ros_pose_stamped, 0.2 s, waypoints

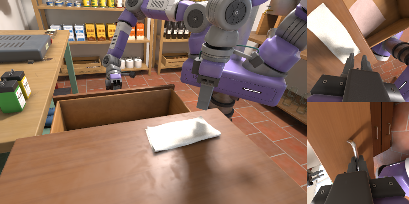R 305 -403 701, 61 62 -50, -35 -35 -87, 10. L 404 -37 884, 0 0 -100, -100 -4 0, 23. Camera 835 11 1137, -76 -35 -54, -45 89 6
right_pose: {position: {x: 0.3045, y: -0.4027, z: 0.7006}, orientation: {x: -0.800, y: 0.329, z: -0.192, w: 0.464}}
right_gripper: {position: 0.0097}
left_pose: {position: {x: 0.4043, y: -0.0373, z: 0.8836}, orientation: {x: -0.721, y: 0.693, z: 0.001, w: 0.000}}
left_gripper: {position: 0.0232}

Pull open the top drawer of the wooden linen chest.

right_pose: {position: {x: 0.2831, y: -0.4232, z: 0.7016}, orientation: {x: -0.798, y: 0.334, z: -0.193, w: 0.463}}
right_gripper: {position: 0.0002}
left_pose: {position: {x: 0.4038, y: -0.0368, z: 0.8839}, orientation: {x: -0.722, y: 0.692, z: 0.000, w: 0.000}}
